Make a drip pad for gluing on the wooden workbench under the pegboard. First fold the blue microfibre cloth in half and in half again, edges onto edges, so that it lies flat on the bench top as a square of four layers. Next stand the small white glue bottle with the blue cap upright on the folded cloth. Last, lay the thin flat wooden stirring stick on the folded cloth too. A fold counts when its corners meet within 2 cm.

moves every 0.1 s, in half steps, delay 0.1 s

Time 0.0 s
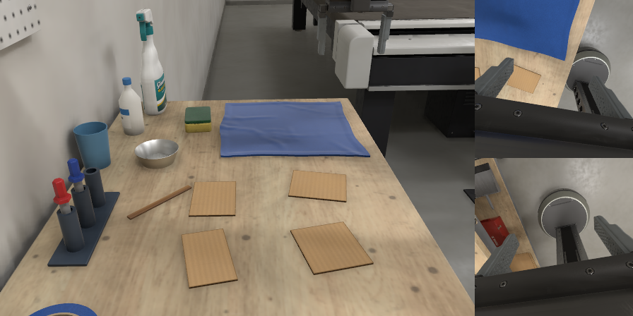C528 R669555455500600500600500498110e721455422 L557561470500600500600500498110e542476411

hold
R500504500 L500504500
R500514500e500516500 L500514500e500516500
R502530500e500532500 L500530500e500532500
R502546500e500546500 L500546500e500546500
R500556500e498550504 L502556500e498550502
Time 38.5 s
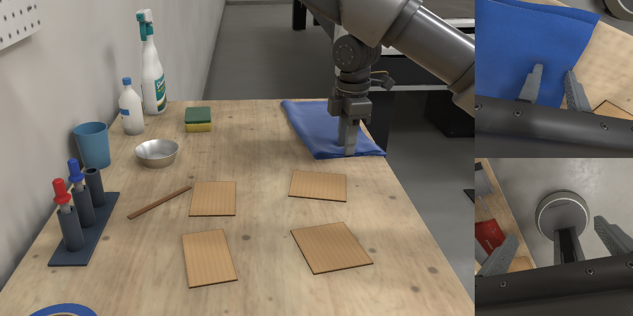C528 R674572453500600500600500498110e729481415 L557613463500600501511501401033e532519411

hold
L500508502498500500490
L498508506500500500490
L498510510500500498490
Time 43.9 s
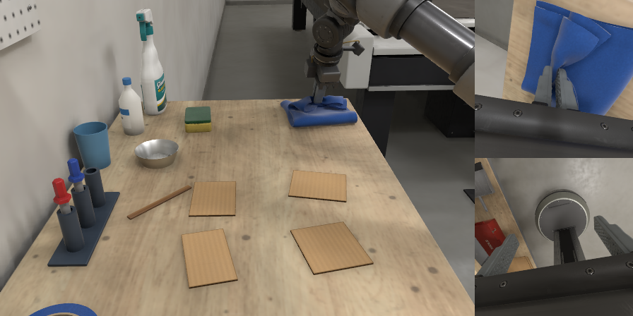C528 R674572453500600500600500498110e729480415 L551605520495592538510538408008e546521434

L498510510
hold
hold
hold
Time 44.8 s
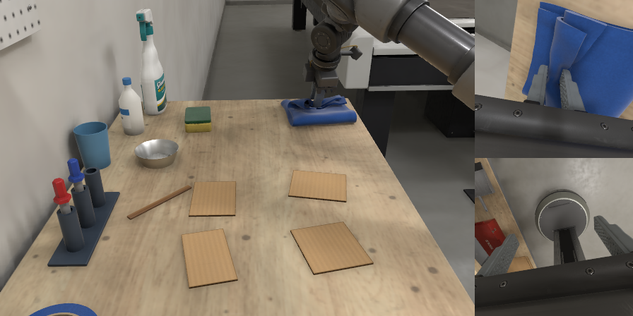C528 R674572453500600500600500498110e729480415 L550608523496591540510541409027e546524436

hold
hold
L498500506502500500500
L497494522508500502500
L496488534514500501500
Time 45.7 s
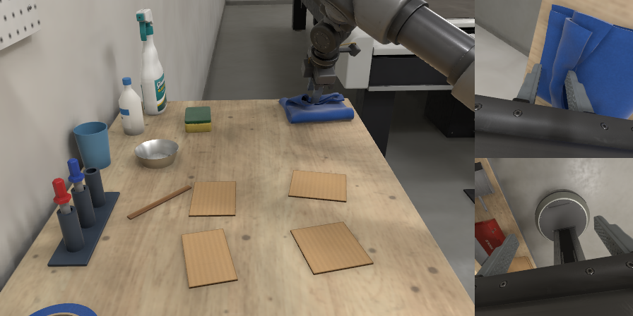C528 R674572453500600500600500498110e729480415 L549605530494586550510550414036e546525437

L469472523514500501500
L451476512
L438480507504500500500
L444496503
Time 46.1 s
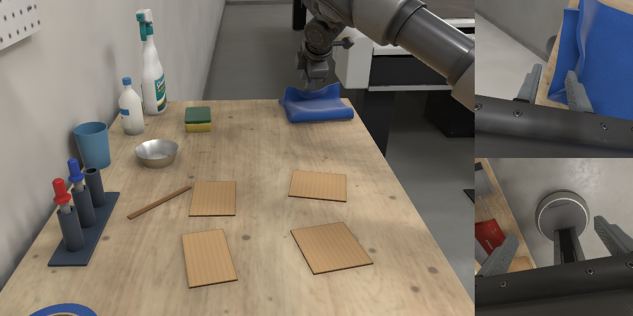C528 R674572453500600500600500498110e729480415 L544599536493581558509558419036e544525435

L458522498
L472542497
L482548499
L490532498
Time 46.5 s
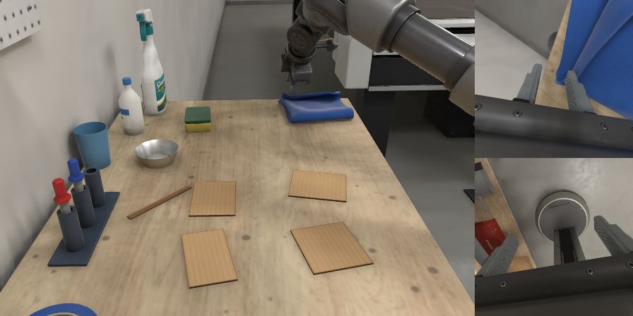C528 R674572453500600500600500498110e729480415 L535602536494581558509558419036e542529435

L498502496
L500472494
L500452494
L502442494
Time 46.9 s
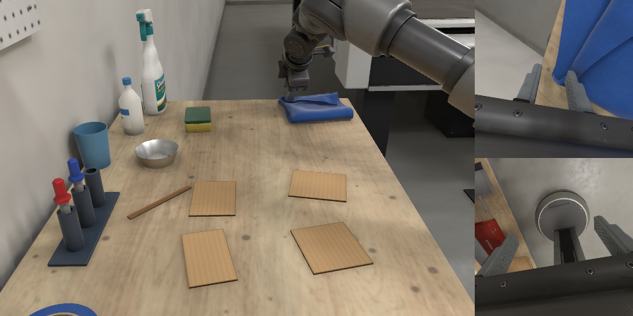C528 R674572453500600500600500498110e729480415 L534604535494581558509559420036e541530434

L502440494
L502454494
L502476496
L500494500
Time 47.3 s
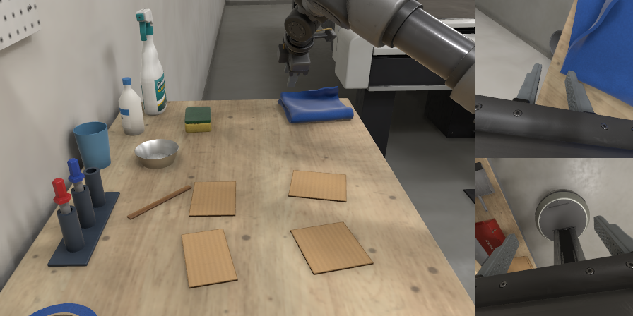C528 R674572453500600500600500498110e729480415 L534593534493581558509559420036e542524432

hold
hold
hold
L475490483501502512505
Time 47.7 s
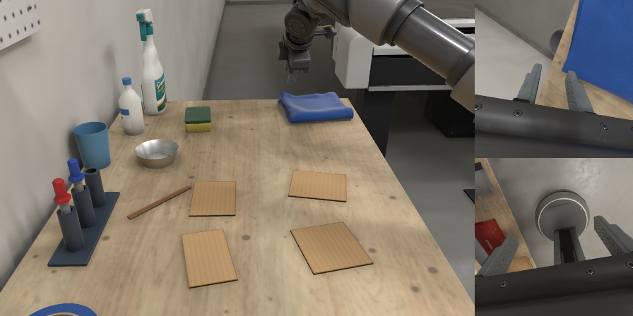C528 R674572453500600500600500498110e729480415 L534593534494581558509559419036e542524432

L444482467499506524511e485490471
L418474454498508534500
L405472446496510538517
L401474445496510540500
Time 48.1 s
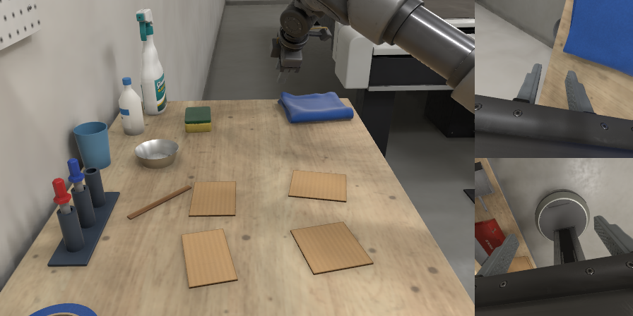C528 R674572453500600500600500498110e729481415 L525590529485580558499559419037e540522427

L401476445494510540508
L403480445494508540500
L401480445492508540506
L401484445492508540500
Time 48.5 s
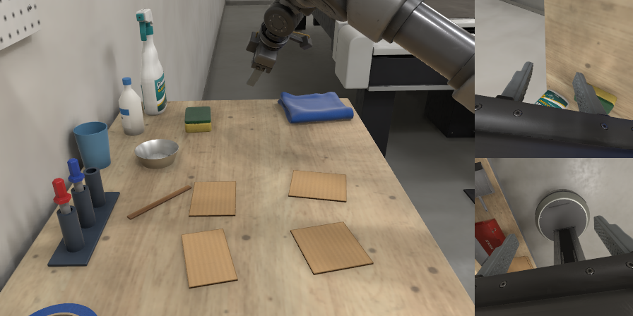C528 R674572453500600500600500498110e729481415 L506585518468575557478553418059e536519418

L401486445490508541506
L399492445490506541500
L399492445490506543507
L399494445490506543500
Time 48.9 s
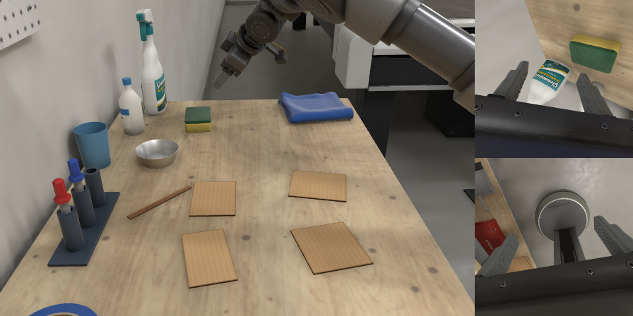C528 R674572453500600500600500498110e729481415 L486583508451568555461539417071e532519411

L399496443488506541506
L401500443488504541500
L399504443486504541506
L399508449486504539500
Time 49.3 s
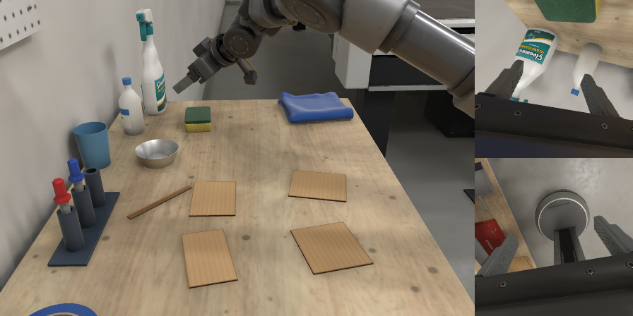C528 R674572453500600500600500498110e729481415 L467582497436557553449520416084e528521404

L402512457488502535500
L419518482493500524500
L440520503497500512500
L469516513
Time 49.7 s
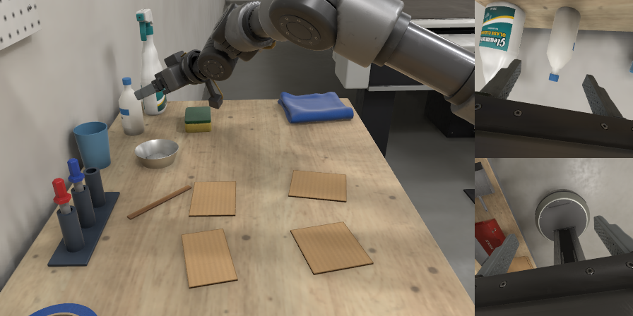C528 R674572453500600500600500498110e729481415 L448584489426545550445501416090e525526403

L488506509500500502500
hold
hold
L502498498
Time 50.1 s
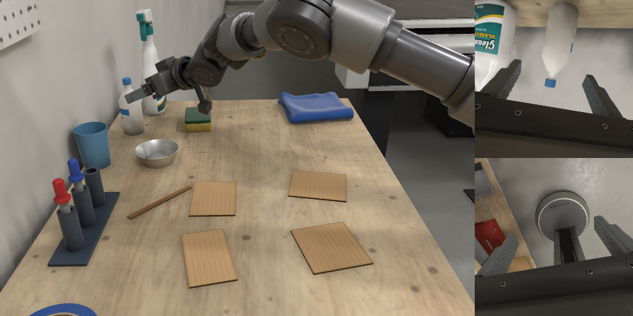C528 R674572453500600500600500498110e729481415 L444587490425544549445500417090e525530406

hold
hold
L484508511500500500497
L467518522500500500493
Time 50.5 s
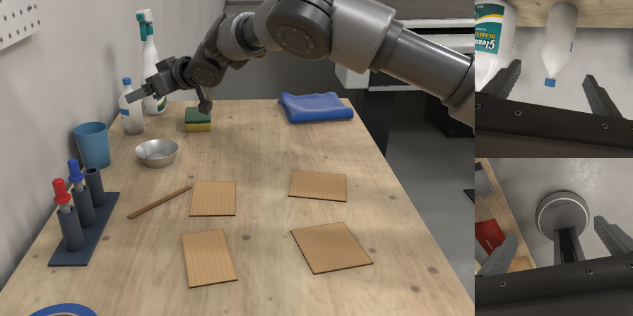C528 R674572453500600500600500498110e729481415 L444587490425544549445500417090e525529406

L455528530
L453528532500500500496
L453526530
L457524528500500500497
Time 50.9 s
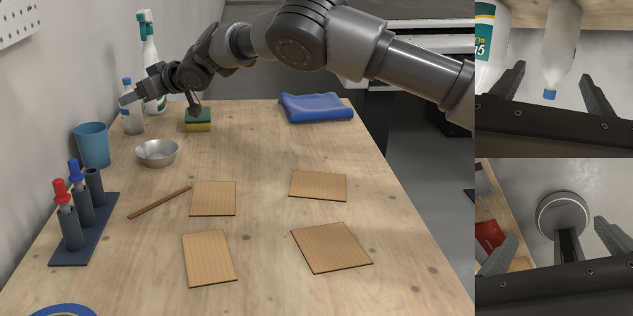C528 R674572453500600500600500498110e729481415 L436591495425544549445500416079e525537415

L465520526
L473516521
L485510513
hold
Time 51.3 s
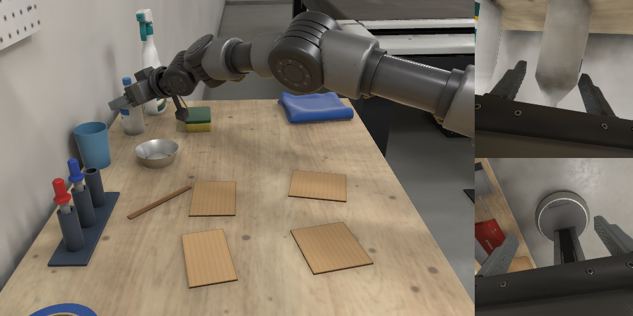C528 R674572453500600500600500498110e729481415 L429595500425544549445500416076e527550425

hold
L502496498502500500460
L500498500500500500460
L500500500500500500460
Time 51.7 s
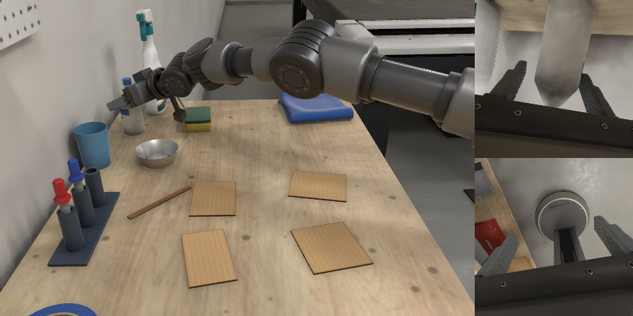C528 R674572453500600500600500498110e729481415 L428595500425544549445500416076e527552426

L500500500500500500460
L500500500500500500460
L502498500500500500490
L502498500500500500490
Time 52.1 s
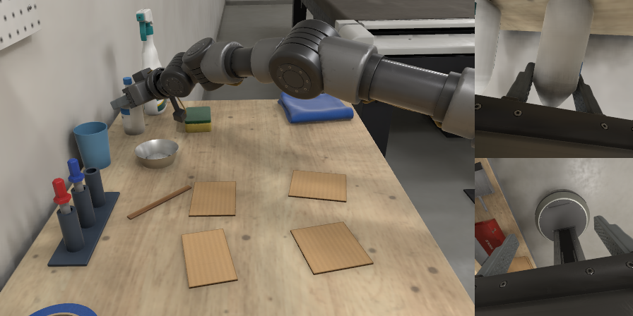C528 R674572453500600500600500498110e729481415 L428596501425544549445500416052e527552426

L500498500500500500490
hold
hold
hold
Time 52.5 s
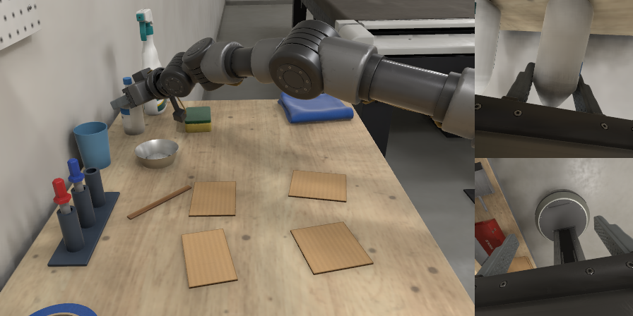C528 R674572453500600500600500498110e729481415 L428596501425544549445500416052e527552426

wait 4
L502498498
hold
L502498498
hold
hold
L500478500
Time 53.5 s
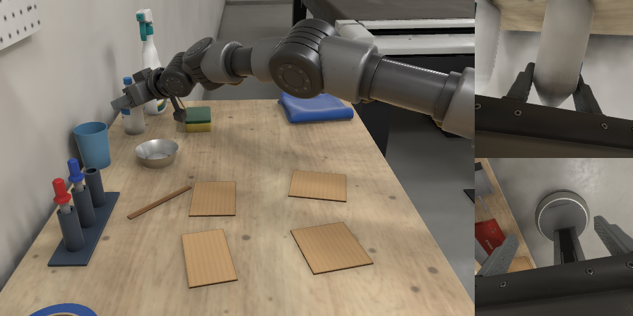C528 R674572453500600500600500498110e729481415 L428596500425544549445500416052e527551426

L500458500
L502442500
L504444500
L502462500
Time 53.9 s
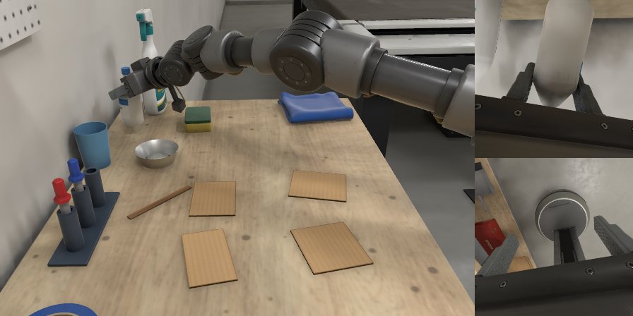C528 R674572453500600500600500498110e729481415 L428588500425544549445500416052e528548425

hold
hold
hold
hold
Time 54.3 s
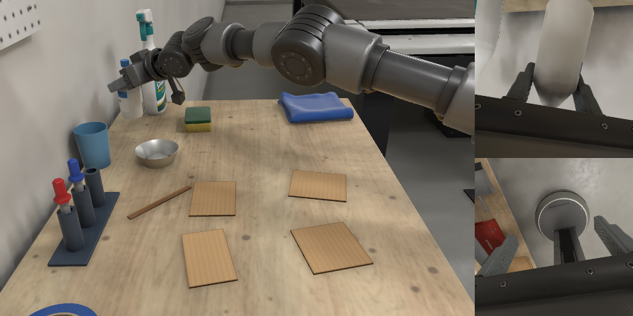C528 R674572453500600500600500498110e729481415 L428585500425544549445500416052e528546425

L532490508500506500500
L567482517500512500500
L601476525500518500500
L617478528500522500500
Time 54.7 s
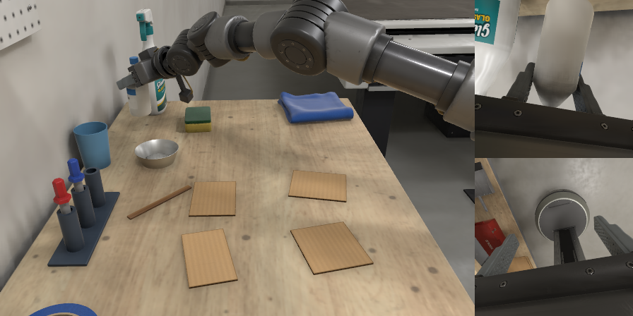C528 R673572453500600500600500498110e729481415 L436583503427544553441500419052e528540422

L626484534500524500500
L626490534500524500500
L626492534500524500500
L626492534500524498500
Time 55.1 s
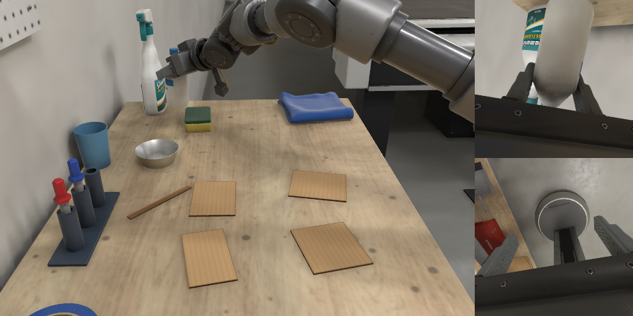C528 R674572453500600500600500498110e729481415 L459580509436544563429500429052e528527412

L628492534500524498500
L628494534498524500500
L628498534498524500500
L628500534500524500500
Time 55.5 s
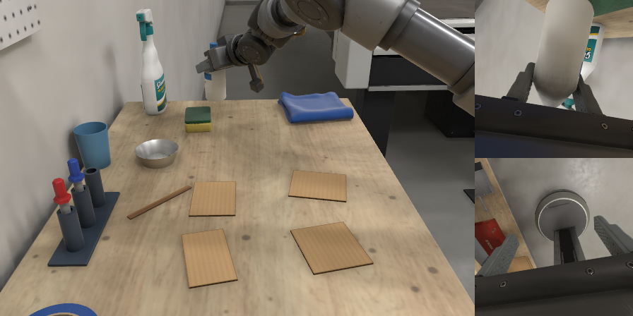C528 R674572453500600500600500498110e729481415 L484579515447544572419500441052e531520409

L626502532500524500500
L628500534500524500500e525476519
L626502532500524498500e527476525
L628504532500524498500
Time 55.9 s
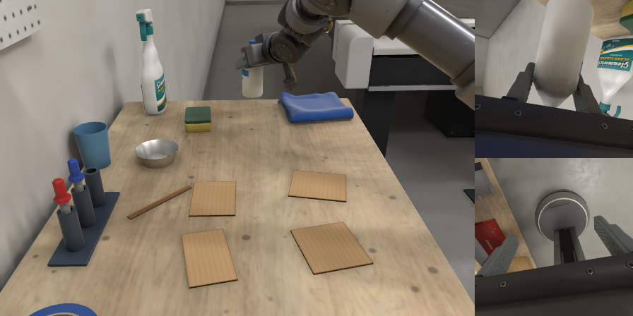C528 R674572453500600500600500498110e729481415 L508579522459544580411499454052e534516411

L628510530500524500500
L628510532500524500500e519498531
L626510532500522500500e513508531
L617512528500522500500e506518532
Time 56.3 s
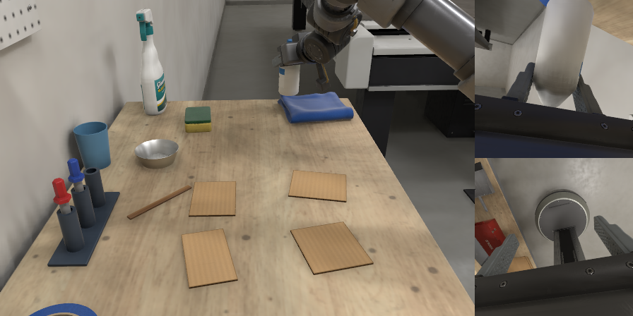C528 R674572453500600500600500498110e729480415 L533581528472544585405500469052e540513417

L597518521500518500500e499524528
L569522515500514500500e499522524
L538530508
L516534505
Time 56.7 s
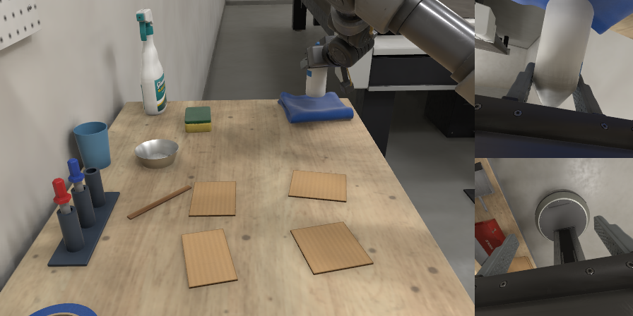C528 R674572453500600500600500498110e729480415 L550585532481544588402499479052e541516423

L506536502
L502532500
L500520498
L500508498500502500534
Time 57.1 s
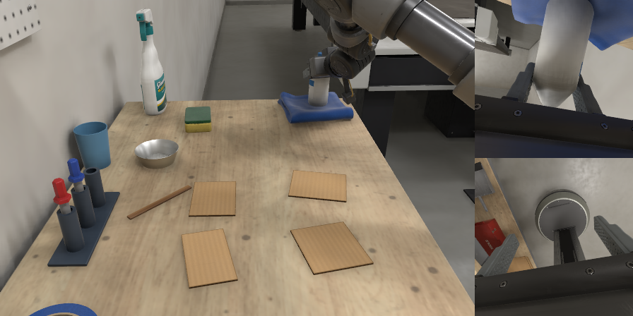C528 R674572453500600500600500498110e729480415 L552592532481544588402500480052e541520426

hold
hold
hold
hold
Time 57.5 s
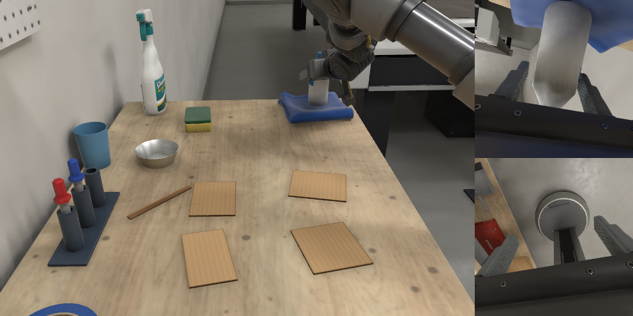C528 R674572453500600500600500498110e729480415 L551592532482544588402500480077e540521426

hold
hold
hold
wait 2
L500468500
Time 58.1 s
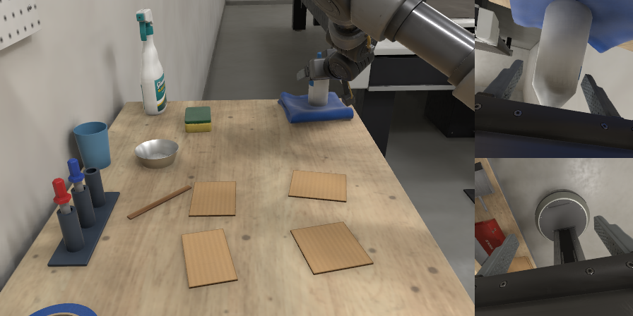C528 R674572453500600500600500498110e729480415 L551592532482544588402500480086e540521426

L500434500
L498400498
L493392488496500502496
L476404467486502507500
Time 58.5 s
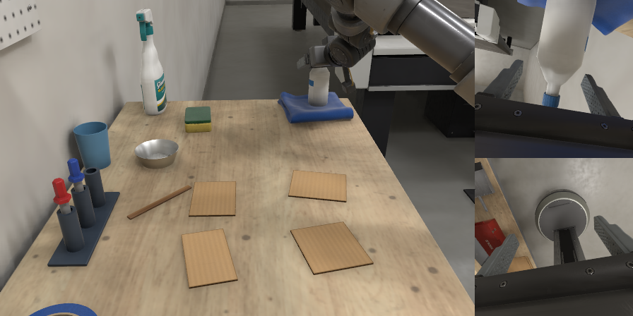C528 R674572453500600500600500498110e729480415 L551582532482544588402500481086e541515422

L457426444476504511495
L440452425471506515500
L434472415467508518496
L432488411463510518500
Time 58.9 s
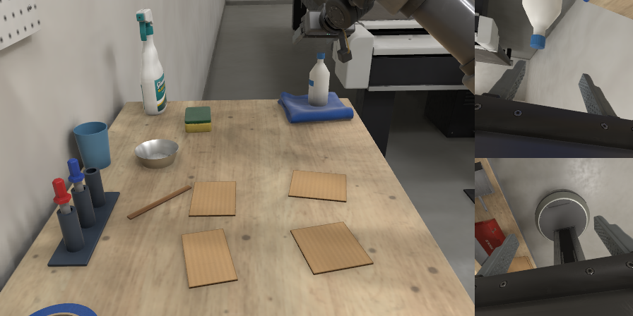C528 R674572453500600500600500498110e729480415 L544566523481553582402491484078e541506409

L432492411463510518497
L432496411463512516500
L432500411463512516496
L430504411461514516500e496494462
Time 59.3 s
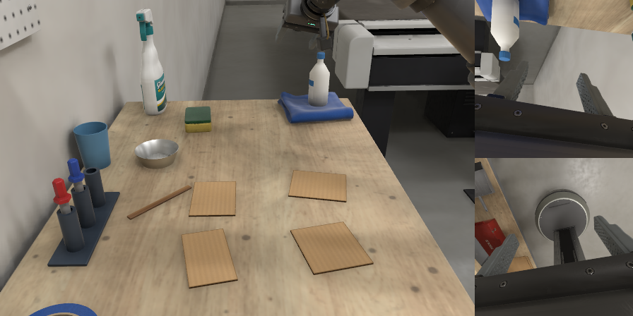C528 R674572453500600500600500498110e729480415 L531564506480569569403477494071e540501397

L430508409461514516497e496498468
L432512411463516514500
L432516411463516512496
L430518411463516512500e506492490
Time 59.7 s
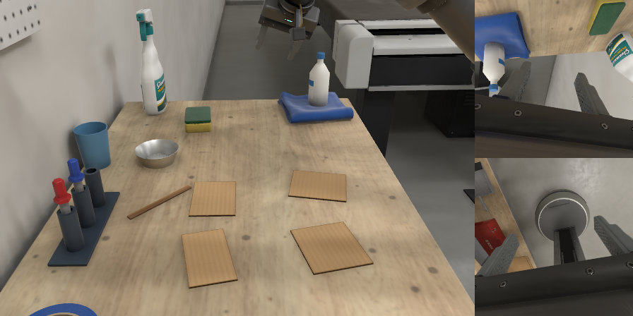C528 R674572453500600500600500498110e729481415 L518565489478582553406468511064e540500390

L430522409460516510497e498500496
L432528411462516510500
L432532411462516508496
L430536409460518508500
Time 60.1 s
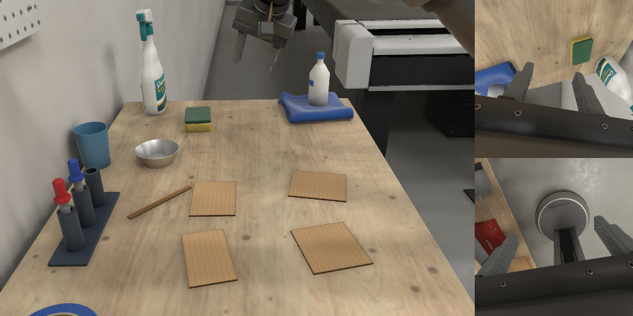C528 R674572453500600500600500498110e729480415 L505569472477591534410467529057e540500387

L432536409460518506496
L432540411462518504500
L432546411462518504497
L432550411462518502500
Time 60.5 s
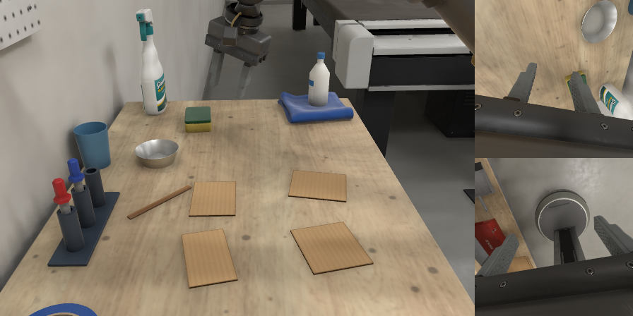C528 R674572453500600500600500498110e729480415 L491576454477596513416473547049e541499391

L432552411462518502496
L434554413464518500500
L436560415464518500500
L440568421468516500500
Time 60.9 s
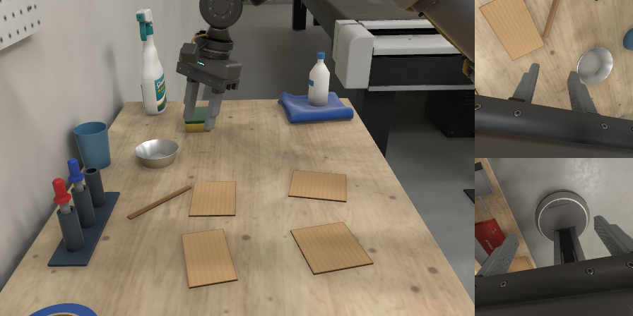C528 R674572453500600500600500498110e729480415 L478586437476597492423487562042e540503398

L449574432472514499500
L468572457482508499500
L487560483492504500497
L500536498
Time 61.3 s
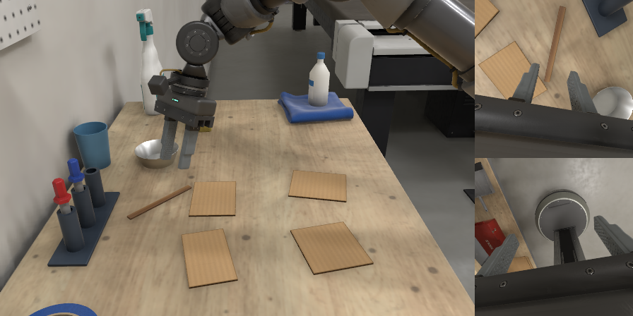C528 R674572453500600500600500498110e729480415 L468600424476594476429500571042e535511405

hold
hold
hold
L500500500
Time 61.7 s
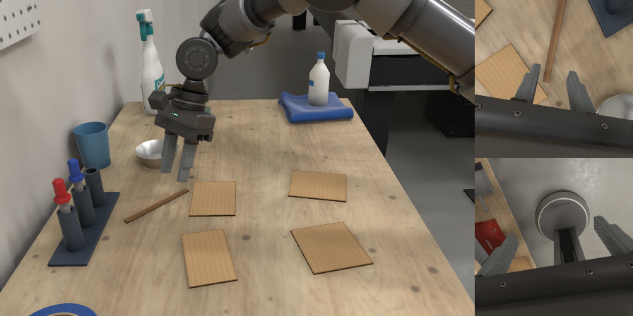C528 R674572453500600500600500498110e729480415 L468605424476594475429500571039e533514405

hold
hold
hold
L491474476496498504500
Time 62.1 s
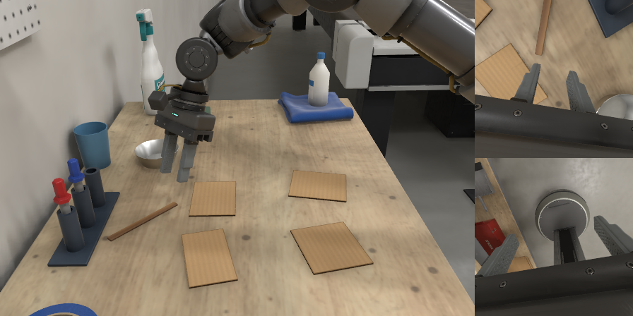C528 R674572453500600500600500498110e729480415 L468605424476594476429500571039e533514405

L482454451492496508500
L475458429489494513500
L474486423487492513500
L481520447
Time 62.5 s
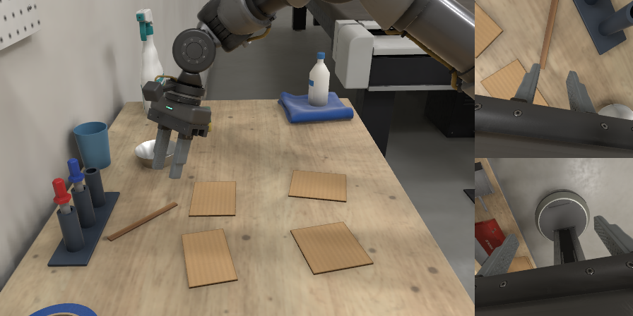C528 R674572453500600500600500498110e729480415 L465599416472592471428500569039e535510403

L489542478e480524493
L498536498e484520495
hold
L502500500
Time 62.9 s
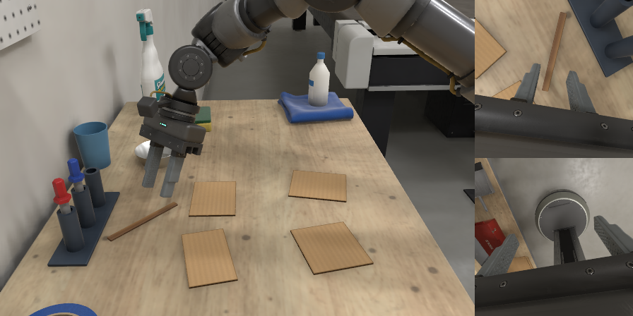C528 R673572453500600500600500498110e729480415 L462604409470589467426500567039e532513401

hold
hold
hold
hold
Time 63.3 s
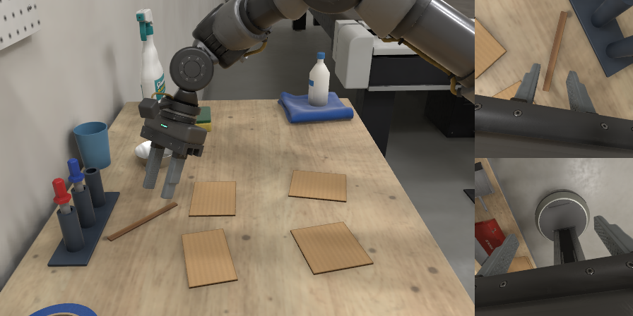C528 R674572453500600500600500498110e729480415 L462604409470589467426500568039e532514401

L500502500
hold
hold
hold
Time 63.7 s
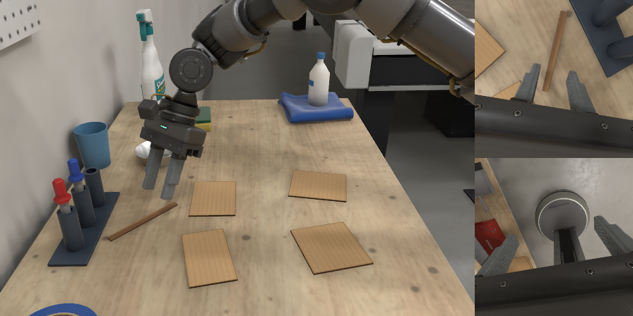C528 R674572453500600500600500498110e729480415 L462605409470589467426500567039e531514401

L502516498498504500497
L504530496498508500500
L504534496500506500500
L500526498502502502490
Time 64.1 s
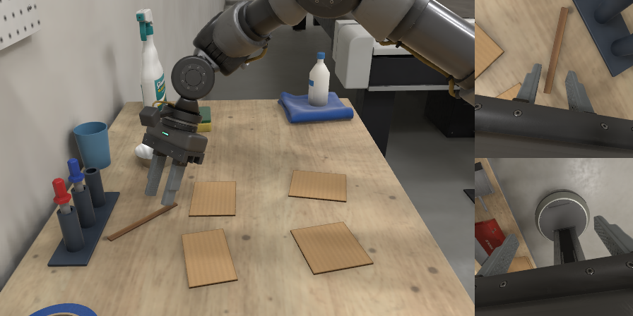C528 R674572453500600500600500498110e729480415 L463609409469589467428501570036e531515401

L500522500
L502518500500500500500
L502512500
hold
